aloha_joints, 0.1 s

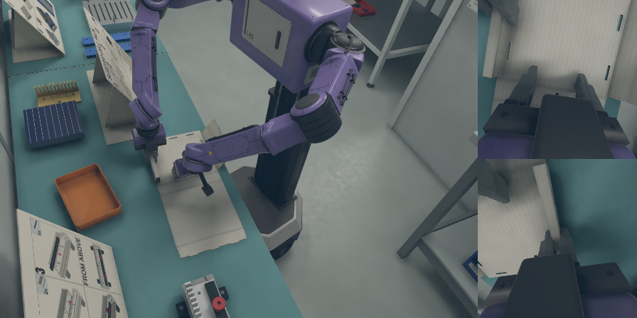R joints 92 6 56 71 -57 -70 6, 529 -14 874, 1 0 -100, 96 -29 1, 12. L joints 98 34 46 94 -34 -41 -68, 463 91 870, -12 -49 -86, -97 25 0, 66. Torso joints 834. Base. Camera 877 742 1820, -46 -47 -75, -79 61 10
[1.703, 0.588, 0.798, 1.640, -0.595, -0.722, -1.187, 0.70, 1.607, 0.107, 0.984, 1.240, -0.992, -1.214, 0.110, 0.13, 0.834, 0.000, 0.000, 0.000]

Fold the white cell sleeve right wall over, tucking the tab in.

[1.684, 0.582, 0.801, 1.622, -0.596, -0.717, -1.198, 0.70, 1.630, 0.095, 0.944, 1.287, -1.071, -1.159, 0.174, 0.10, 0.833, 0.000, 0.000, 0.001]
